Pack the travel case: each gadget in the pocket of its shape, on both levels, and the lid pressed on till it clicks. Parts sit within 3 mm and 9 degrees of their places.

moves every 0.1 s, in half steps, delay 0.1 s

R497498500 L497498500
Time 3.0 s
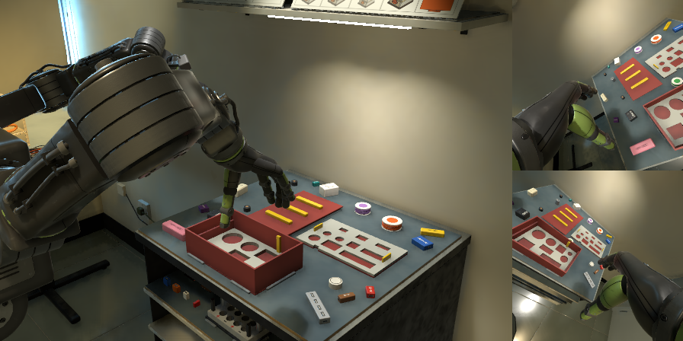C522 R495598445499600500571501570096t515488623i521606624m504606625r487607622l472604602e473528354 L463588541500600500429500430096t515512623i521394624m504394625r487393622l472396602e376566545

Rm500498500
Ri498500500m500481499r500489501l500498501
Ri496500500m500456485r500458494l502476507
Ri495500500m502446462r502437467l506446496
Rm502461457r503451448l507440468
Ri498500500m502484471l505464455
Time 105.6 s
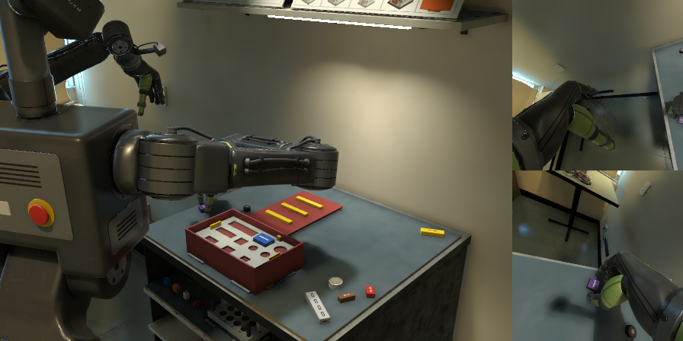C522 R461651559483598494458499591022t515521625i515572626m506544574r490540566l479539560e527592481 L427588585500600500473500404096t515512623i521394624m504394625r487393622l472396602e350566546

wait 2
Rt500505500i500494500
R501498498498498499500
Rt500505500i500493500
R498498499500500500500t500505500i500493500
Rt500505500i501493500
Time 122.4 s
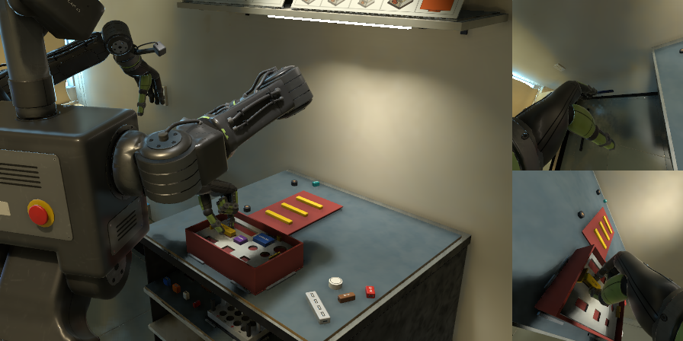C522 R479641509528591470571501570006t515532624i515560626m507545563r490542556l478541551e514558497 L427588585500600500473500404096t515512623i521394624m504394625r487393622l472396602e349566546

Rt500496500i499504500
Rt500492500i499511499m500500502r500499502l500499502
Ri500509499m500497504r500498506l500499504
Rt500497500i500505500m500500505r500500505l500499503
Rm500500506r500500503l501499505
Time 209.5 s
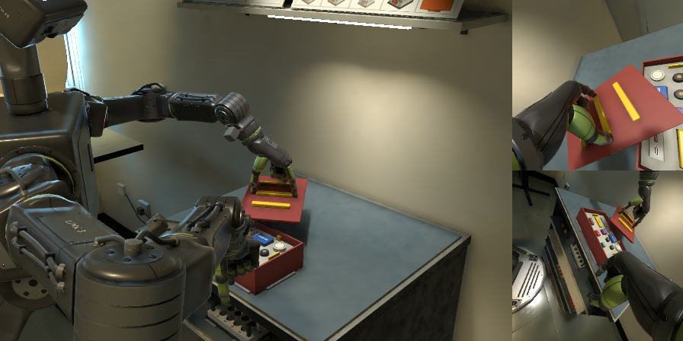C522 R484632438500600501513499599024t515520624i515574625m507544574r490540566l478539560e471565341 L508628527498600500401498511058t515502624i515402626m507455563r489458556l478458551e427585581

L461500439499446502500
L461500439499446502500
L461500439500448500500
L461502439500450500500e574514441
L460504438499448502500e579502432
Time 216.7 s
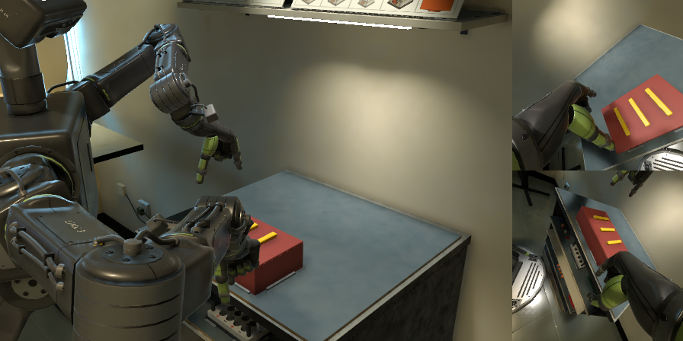C522 R484632438500600501513499599024t515520624i515574625m507544574r490540566l478539560e471565341 L479605509500600500428500431070t515512623i515399625m507456574r490460566l479460559e444544565

Ll500501500
hold
hold
hold
hold
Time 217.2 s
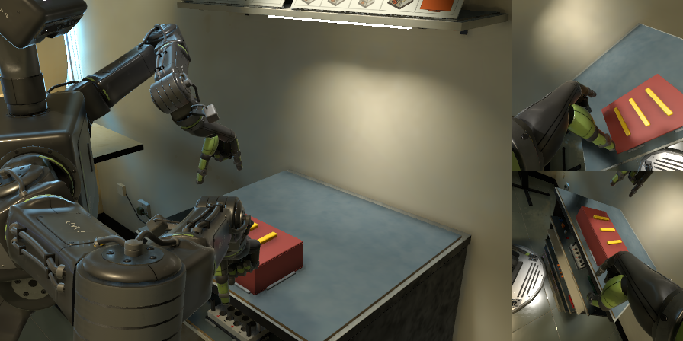C522 R484632437500600501513499599024t515520624i515574625m507544574r490540566l478539560e471565341 L479606509500600500428500431070t515512623i515399625m507456574r490460566l478461559e444544565

hold
hold
hold
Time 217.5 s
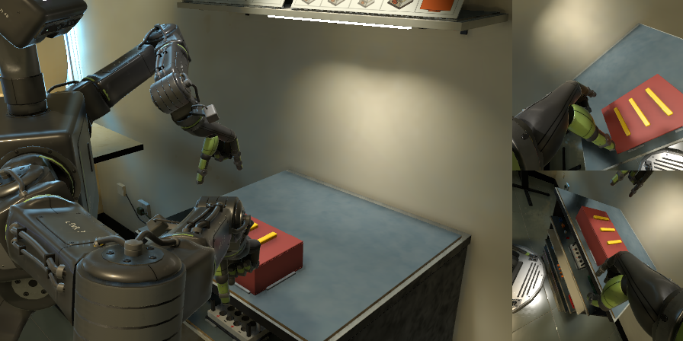C522 R484632437500600501513499599024t515520624i515574625m507544574r490540566l478539560e471565341 L479606509500600500428500431070t515512623i515399625m507456574r490460566l478461559e444544565

hold
hold
hold
hold
hold
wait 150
done
